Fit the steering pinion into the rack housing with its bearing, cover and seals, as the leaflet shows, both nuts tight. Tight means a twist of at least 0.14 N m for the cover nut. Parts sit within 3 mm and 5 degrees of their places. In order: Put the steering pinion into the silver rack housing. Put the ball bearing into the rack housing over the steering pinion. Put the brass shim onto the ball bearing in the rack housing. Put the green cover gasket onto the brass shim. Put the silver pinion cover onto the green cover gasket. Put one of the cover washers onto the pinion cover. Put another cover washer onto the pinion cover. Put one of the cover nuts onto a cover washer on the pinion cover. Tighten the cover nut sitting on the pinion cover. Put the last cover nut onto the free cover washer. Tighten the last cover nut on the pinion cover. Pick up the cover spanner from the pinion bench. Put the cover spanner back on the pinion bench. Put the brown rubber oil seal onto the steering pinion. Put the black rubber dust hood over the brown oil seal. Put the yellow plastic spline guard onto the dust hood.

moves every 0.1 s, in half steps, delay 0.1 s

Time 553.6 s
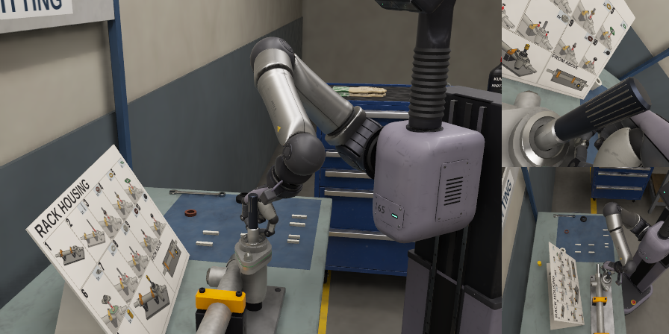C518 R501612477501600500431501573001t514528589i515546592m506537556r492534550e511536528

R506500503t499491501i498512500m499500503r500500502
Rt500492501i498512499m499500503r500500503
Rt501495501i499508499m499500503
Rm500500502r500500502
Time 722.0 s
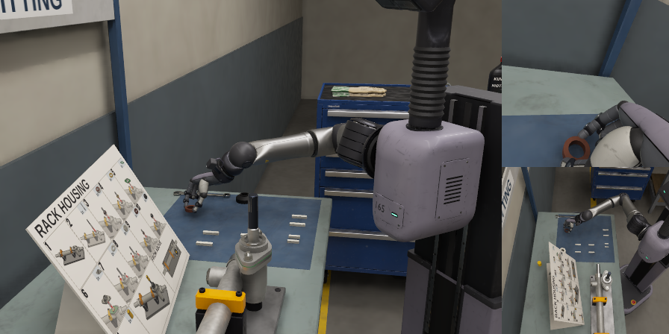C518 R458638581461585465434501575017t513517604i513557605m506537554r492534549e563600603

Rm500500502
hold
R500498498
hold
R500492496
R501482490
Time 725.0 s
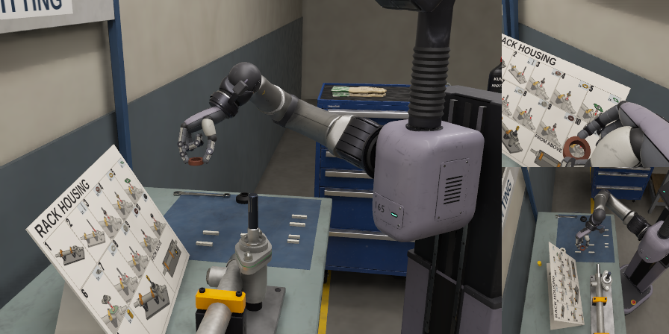C518 R471582505499586448400501503016t513518604i513557606m506537553r492536547e522577592

R546488408498470500500
R548490408498470500500
R550492408500470500500
R551494406500470500500
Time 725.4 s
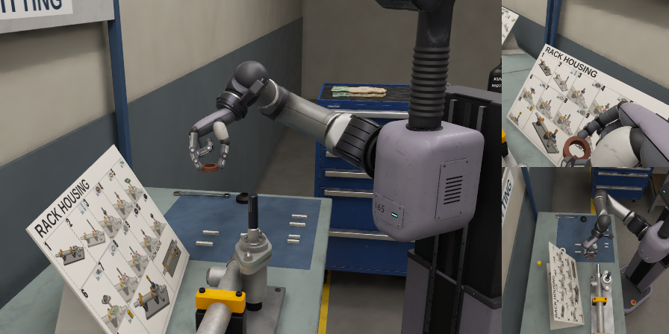C518 R480580488509585449401501484016t513518604i513557606m506537553r492536547e515570585

R552494410500472500500e461474446
R553496420498478500500
R554498435498486500500
R551502450
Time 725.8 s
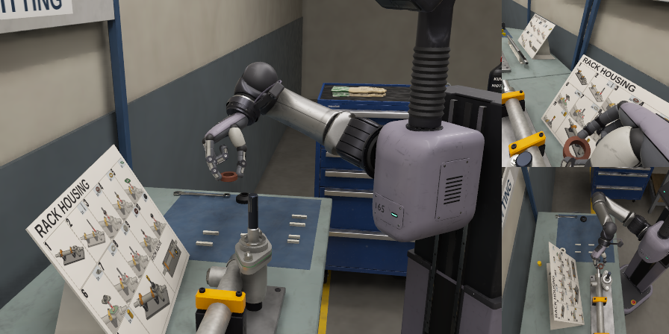C518 R490579472518586451406501467016t513518604i513557606m506537553r492536547e508565575

R545504464500496500500t501508499i501492498
R536504477t501505500i500495499
R523502486m500500502r500500501
Rr500499502
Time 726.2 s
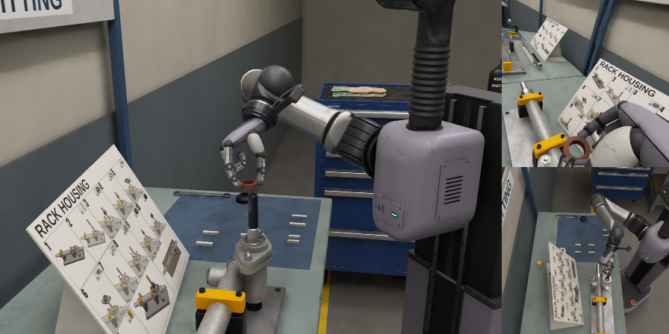C518 R498580465520585452407501464017t513517604i513557606m506537553r492536547e505561569

hold
hold
R502504498
R502508498
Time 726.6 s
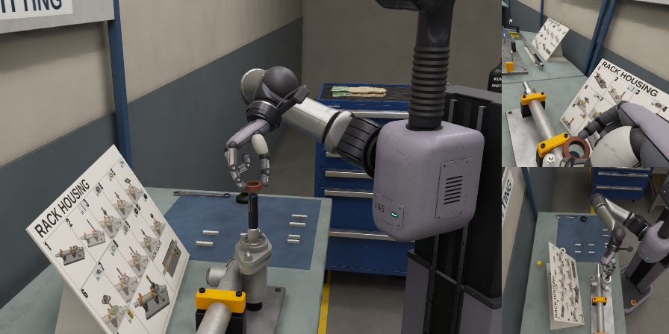C518 R499580464520585452407501464017t514517605i512557606m506537555r492535549e505561569

R502514500
R500516500
R500518500
R500518498
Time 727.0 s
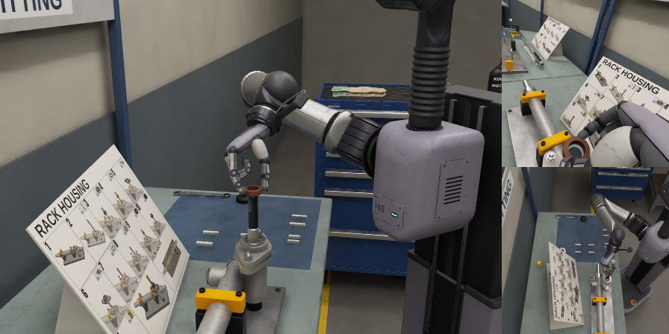C518 R499583464520585452407501464017t514517605i512557606m506537555r492535549e505561569

R502522498t500506499m500500501r500500501
R502526496
R500530496
R500534496
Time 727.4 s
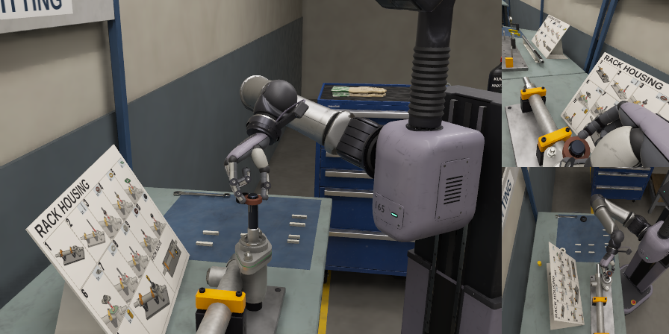C518 R499587464520585452407501464017t513517605i512557606m506537556r492535550e505563570

R502536498
R502536500
R502532500
R502526500
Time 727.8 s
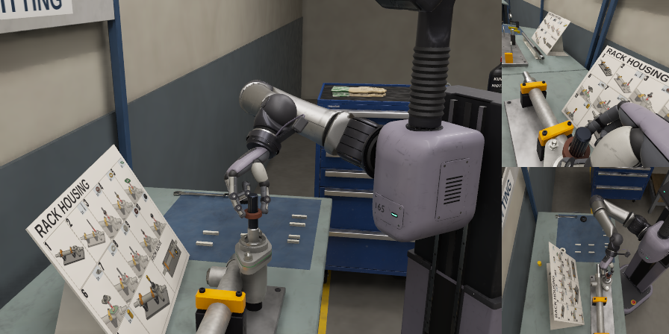C518 R499594464520585452407501464017t513517605i512557606m506537556r492535550e504565570

R502520498
R500514498
hold
hold
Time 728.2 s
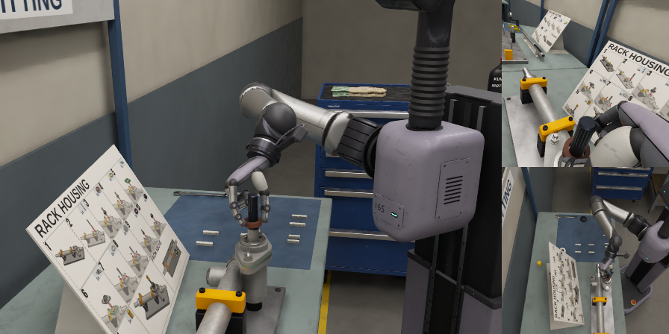C518 R499597464520585452407501464017t513517605i512557606m506537556r492535550e504566570

R502500500
hold
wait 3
R502502496
R502504496
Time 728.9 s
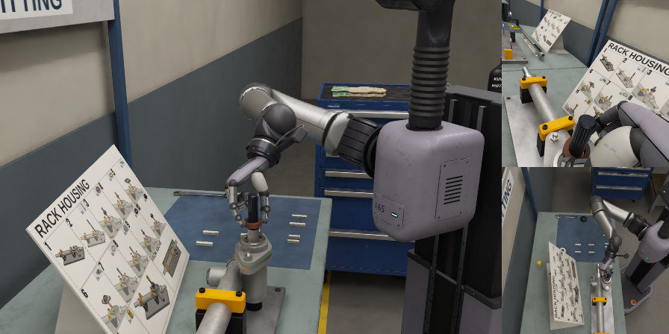C518 R499598464520585452407501464017t513517605i512557606m506537556r492535550e504567571

R502506496
R502506496t499506499
R502506498
R502506498
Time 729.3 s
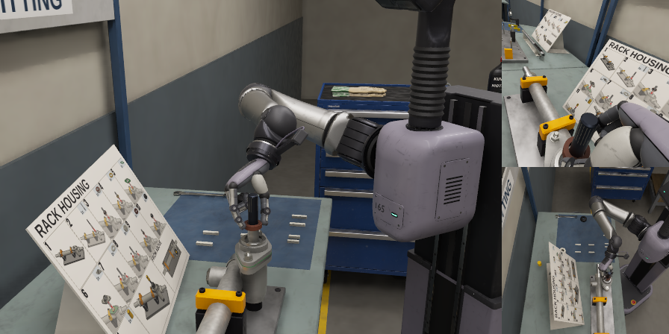C518 R499599464520585452407501464017t513517605i512557606m506537556r492535550e504567570

R502508498
R502510498
R500512498
R500512498
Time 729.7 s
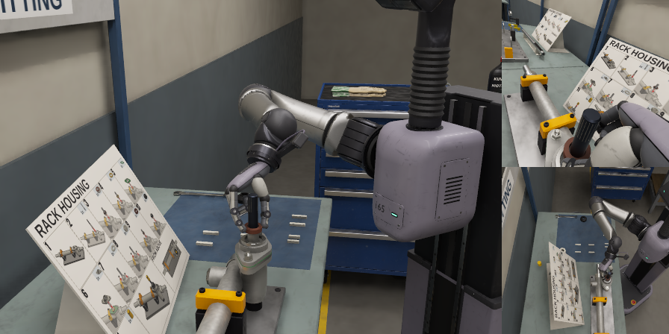C518 R499600464520585452407501464017t512518605i512557606m506537556r492535550e503567570

R500514498
R502514498
R502514498
R502512498
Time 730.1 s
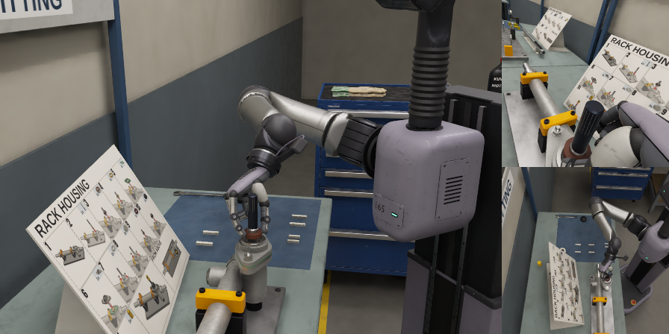C518 R499603464520585452407501464017t512518605i512557606m506537556r492535550e503568570

R502508498
R500506500t500507499i501493498
Rt500506499
R500506498t500507499i501493498r500500499
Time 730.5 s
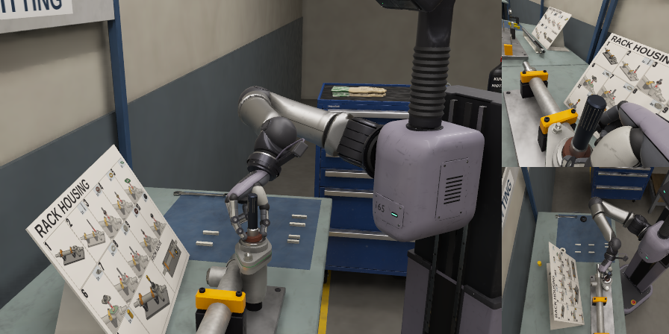C518 R499604464520585452407501464014t513520604i513555605m506538556r492535550e503569570

Rt500508498i501492498m499500499
Rt499509498i501491498m499500498r500501498
Rt499510498i501490498
Rt499511498i501490497m500500498r500501498
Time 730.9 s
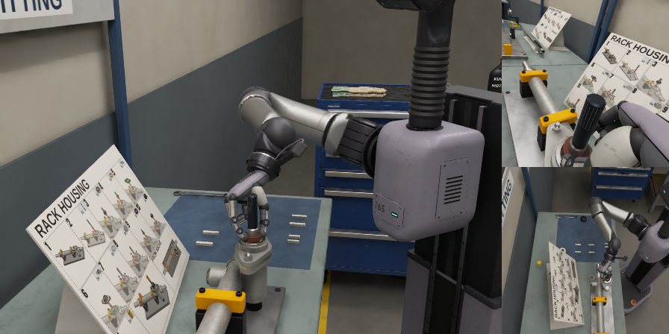C518 R499604464520585452407501464013t515520604i513554605m505538555r492535549e503569570

Ri501490497m500500498
Rt499512498i501490497
hold
Ri501489497
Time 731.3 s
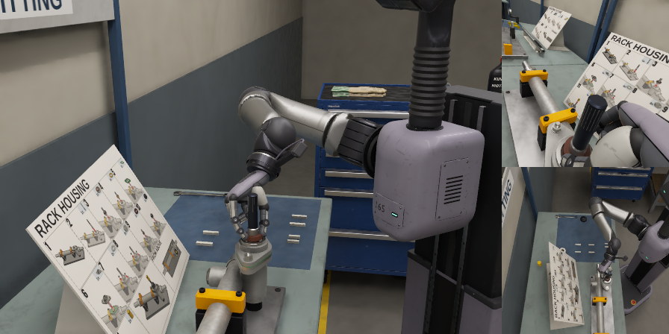C518 R499604464520585452407501464012t515521604i513553605m505538553r492536547e503569570

Rt499512497
hold
Ri502488497
hold
R500502496t499509498i501493498m500499502r500499502
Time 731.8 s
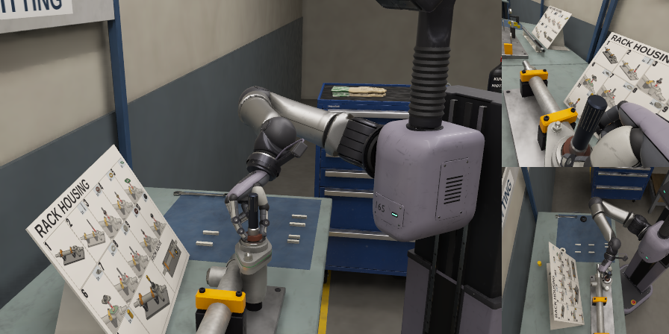C518 R499604464520585452407501464012t515521604i513553605m505538553r492536547e503569570

R500500496t498503499i499501499m500500505r500499504
R502496496t498498500i499507500m500498507r500498508
R502494498500500502500t498499500m500499507r500498506
R502492498i500505500m500500505r500499504
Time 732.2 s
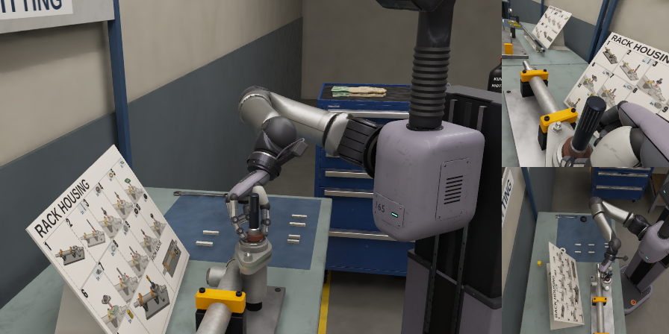C518 R499604464520585452407501464015t513519604i513557605m506536559r492534553e503569570

R502490500i500502500
R502490500
hold
hold
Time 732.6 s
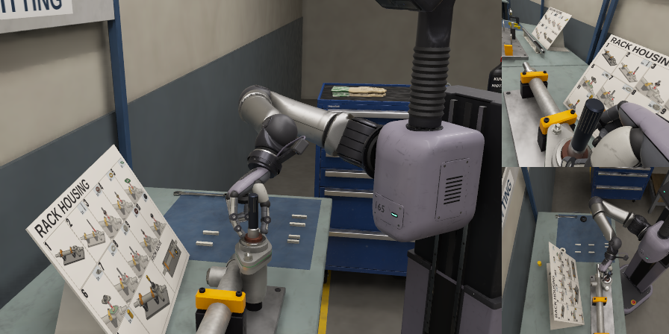C518 R499602465519586452407501464017t513519604i513560605m506537562r492534555e503568570

Rt500504500i500496500
Rt500509498i501491498m500500499
Rt500503500i500497500m499500500
Rt501511497i501490497m500500499r500500499
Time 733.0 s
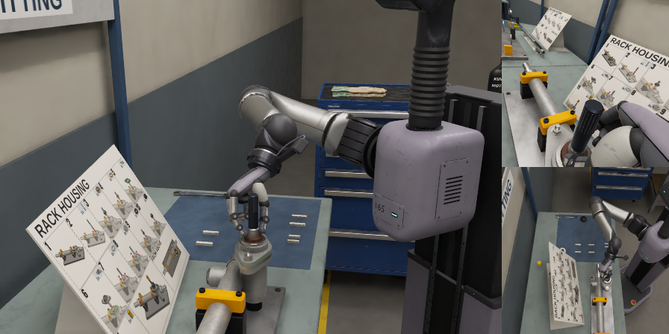C518 R499602464519586452407501464009t513523604i513554604m506537562r492534555e503568571

Rt502520494i503482494m500500497r500500497
Rt502518494i503483494
Rt501515496i502487496m500500497
Rt501510497i500491497m500500497r500500498
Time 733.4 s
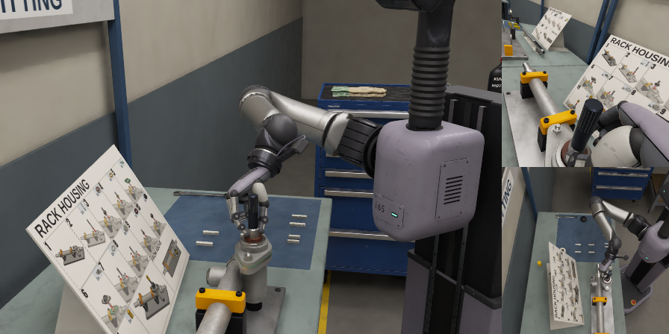C518 R499602465519586452407501464006t513525604i515552604m505537559r492534552e503568571

Rt500507498i499495498r500500498
Rt500504499i499497499m500500497r500500498
Rt501503500i500499500r500500498
Rt501502500r500501499
Rt501501500i501500500m500500501
Ri500501500m500500502r500501501
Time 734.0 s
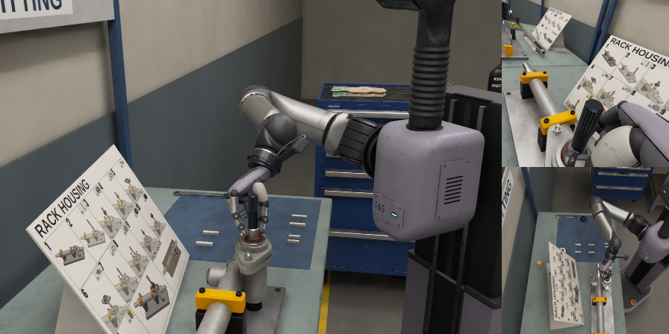C518 R499602465519586452407501464008t513524604i513554605m506537555r492534549e503568571

R500502498t500500499m500500503r500500502
Rm500500503r500500503
R502502500m500500503
Rt499499501i499502501r500499504
Rm500500502
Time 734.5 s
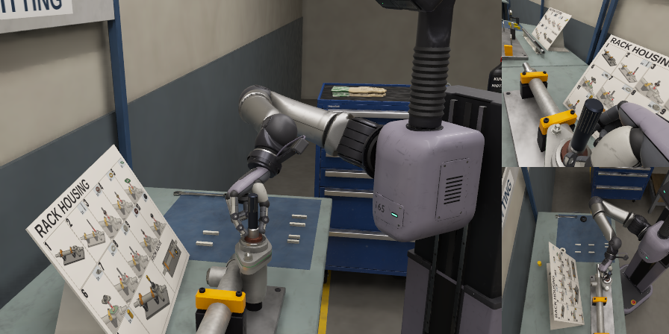C518 R499603465519586452407501464010t513523604i513555605m506537559r492535552e503568571

Ri500501500m500500502
hold
Rt500501500m500500502
R502500496
hold
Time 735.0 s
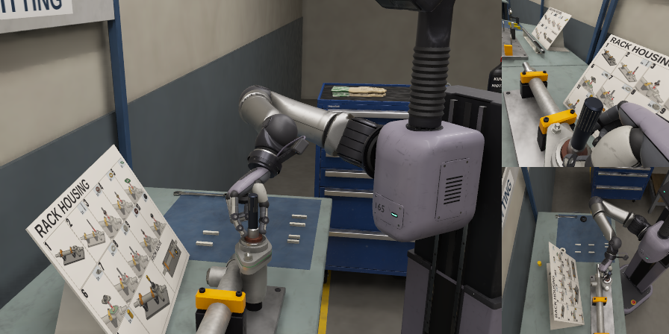C518 R499603465519586452407501464011t512522605i513556605m506537562r492534555e504568571

R500500496
R500502498
R500504500e498510500
R500508500
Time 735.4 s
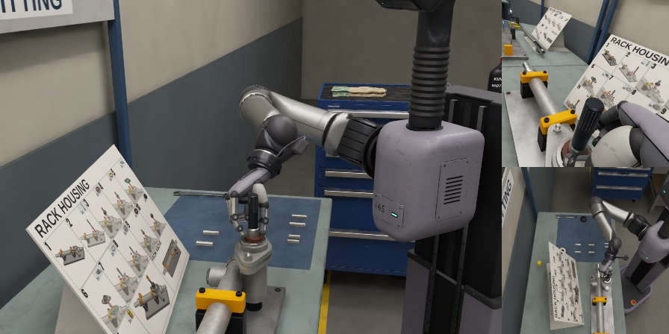C518 R499603465519586452407501464011t512523605i513556605m506537562r492534555e503568570

R500508500
R502508498
R502508498
R502512496
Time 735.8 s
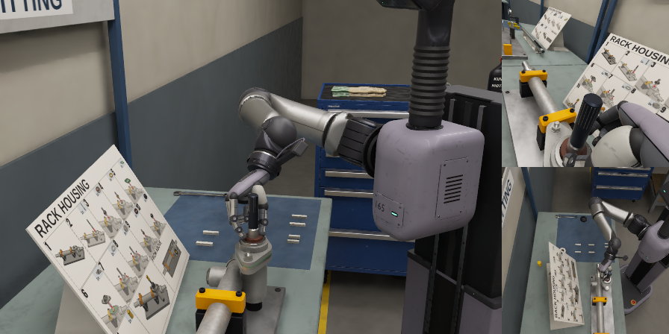C518 R499604465519585452407500464011t513523605i513557605m506537563r492534555e503570571

R503514494
R505516492
R505516492
R505518492i499499500
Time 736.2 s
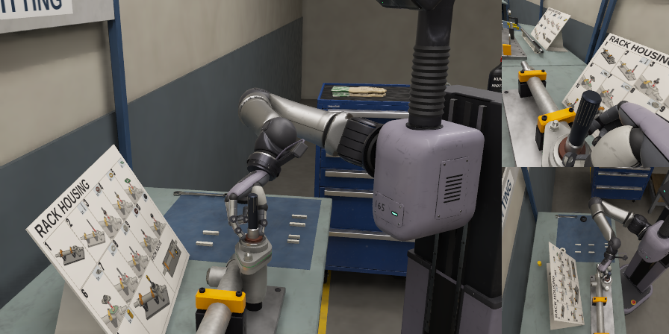C518 R499604465518585451407500464011t514523605i513557605m506537563r492534555e503570571

Rt499501499
Rt499507498i501494499m500500498r500500499
R505518492t499513496i501489497m500500497r500500497
Rt500519494i502484495
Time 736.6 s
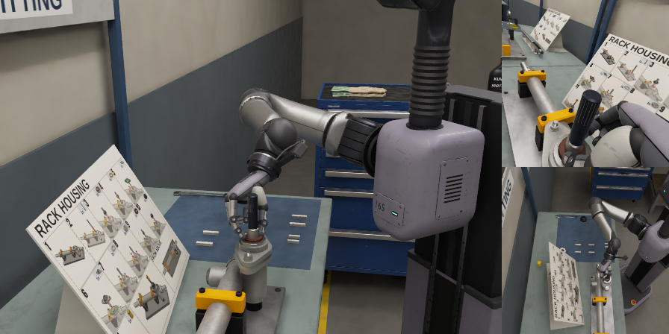C518 R499604465518585451407499464009t514524604i513554604m506537562r492534555e503570571

Rt500518494i502486495m499500497
Rt500515495i502488496m500500497r500500498
Rt500514496i502489497r500500498
Rt499513496i501490497m500500497r500500498
Rt499512497i501492498r500500498
R503518490t499510497i501493498
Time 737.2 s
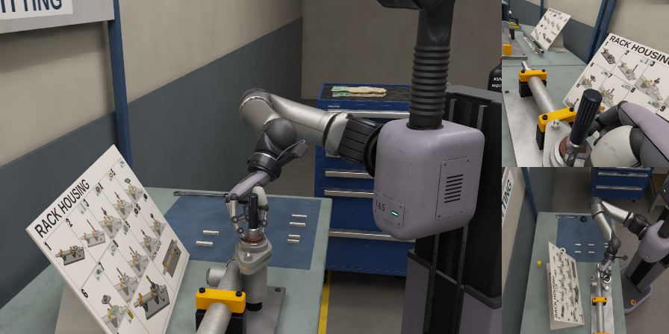C518 R499604465519585451407500464007t515525604i513553604m505537557r492534550e503570571

R503520490t498505499i500497500m500500502r500500502
R503522488t498498500i499502501m500500505r500500505
Rt498495501i499504501m500500505
R503522488t498495501i499506501m500500504r500500504
R505524488t497494501
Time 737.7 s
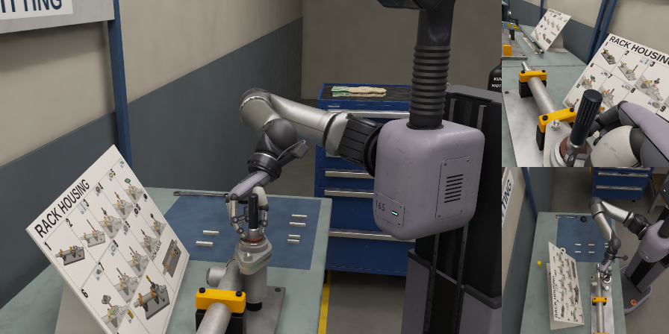C518 R499605465518585451407499464007t515525604i513553604m505537560r492533554e503570571

Ri499508502
Rt497493501i499509502
Rt496492502
Rt496491502i499510503
Rt495490502i498511503
Rt495489502i498512502
R503522490t495488502i498513502
R503516492i498514502
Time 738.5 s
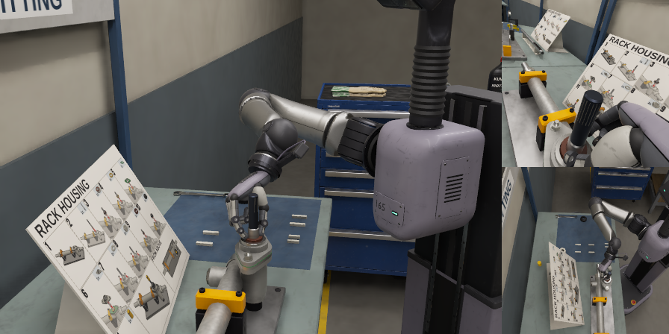C518 R499604465518585451407499464007t514525604i513553605m505537562r492533556e503570571

R503510492t495487501i498513501
R501498490t499498499i500499499
R499488492t502502499i501496499m500499500
R500480502t503504499i501496499
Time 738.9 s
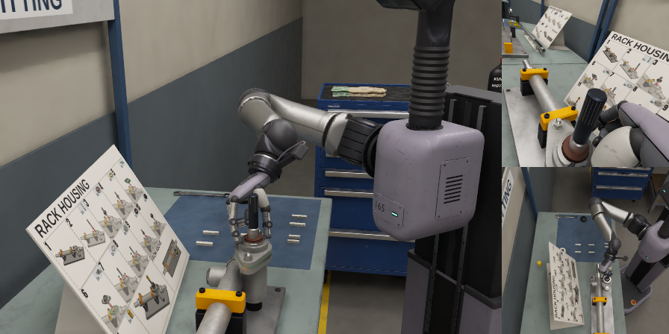C518 R499605465520586452407501464027t510512605i512567606m505537562r492533556e503570570

R497478512t502501500i500500499
R494476520i500501500
R486476527t500498500i500503500
R475478532i500502500
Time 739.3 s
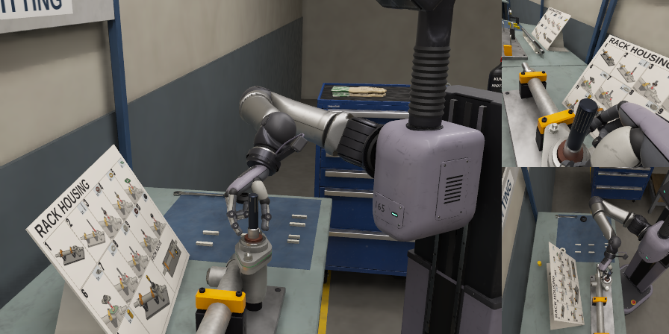C518 R499601466519586452407501464023t512515604i512564605m506536562r492533556e504569572

R471482528
hold
R494496503
hold
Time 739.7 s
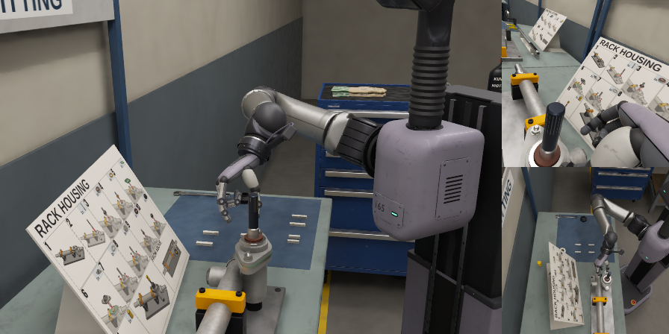C518 R494598471519585452407501464025t512513604i512566605m506536562r492533556e508570578

hold
hold
R493500511500504500500
R484502527500508500500t500499500i500501500
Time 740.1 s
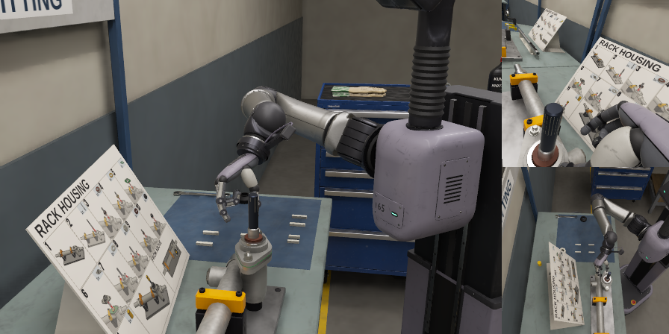C518 R494598471519586452407501464025t512513604i512566605m506536562r492533556e508570578

R474504544500512500500
R467506555500514500500t500498500i500502500
R458506568502518500500
R449504580502520500500t500497500i500502500
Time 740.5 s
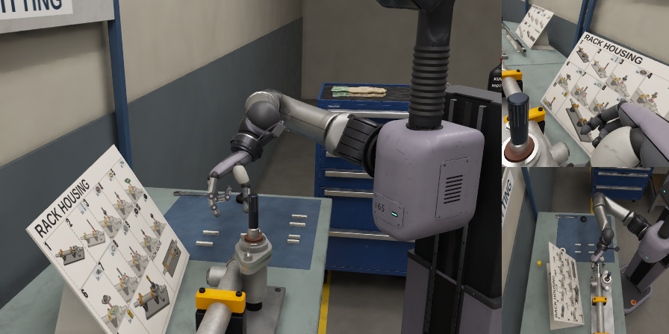C518 R489599480516585450404501471027t512512604i512567605m506536562r492533556e512573583

R444502587500522500500i500502500
R444500591500524500500t500497500i500503500
R448504592500526500500t501498500
R453508594502526500500t501497500i500503500
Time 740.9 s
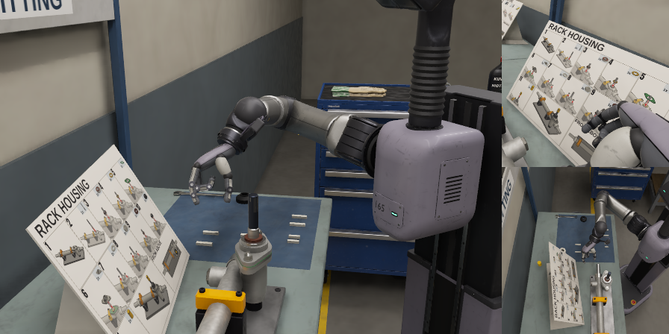C518 R478599496509585449401501485031t512509604i512570605m506536562r492533556e522579592

R465514597502530500500
R477518600502534500500t500497500i500503500
R492522606500538502500
R502522609500538500500t500497500i500503500
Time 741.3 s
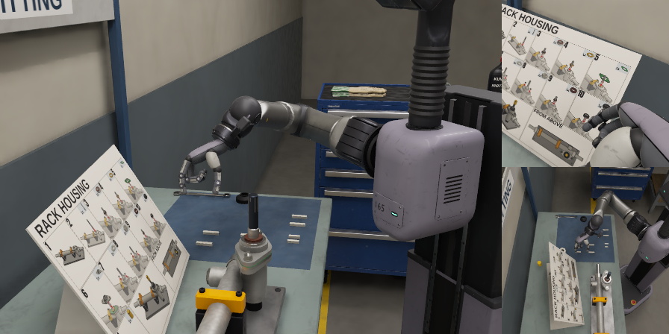C518 R471602514499586448400501504035t513506604i512573605m506536562r492533556e533585599

R508522611500540500500e594538525
R508522611502540500500t500497500i500503500
R506524611502540500500
R504524609502540500500t500497500i500503500
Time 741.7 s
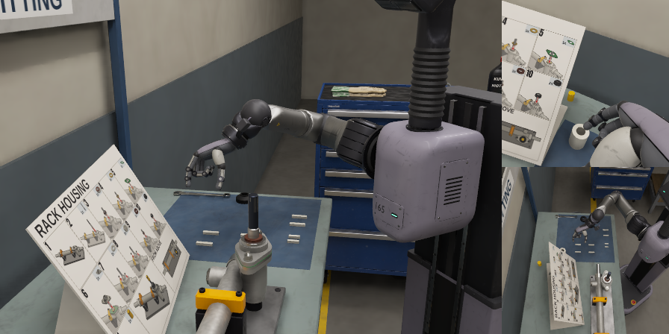C518 R472606535485585450404500529040t512503604i512576605m506536562r492533556e549593603

R502526609500540500500
R502528607500540500500t500497500i500503500
R503528605500540500500
R505530601502540498500
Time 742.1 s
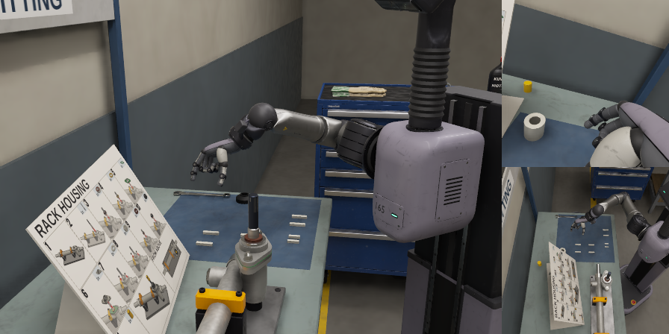C518 R472611556473585455415501552045t513500604i512579605m506536562r492533556e564598604

R520534594502538498500
R536540588502538500500
R551544583500536500500
R555544577500534500500
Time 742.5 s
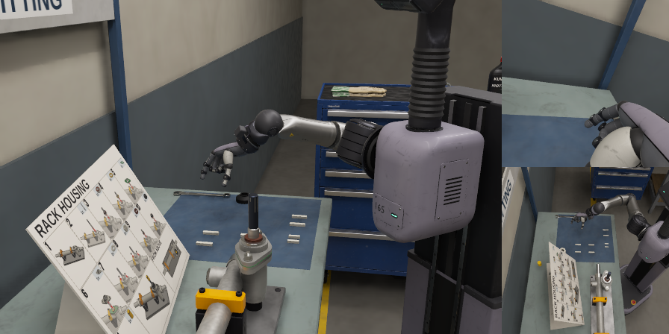C518 R475618574463585463430500571046t513499604i512580605m506536562r492533556e576601602

R545536560500528500500
R532528545502520500500e548482484
R523520534502516500500e538428499
R519518532500514500500e529368509
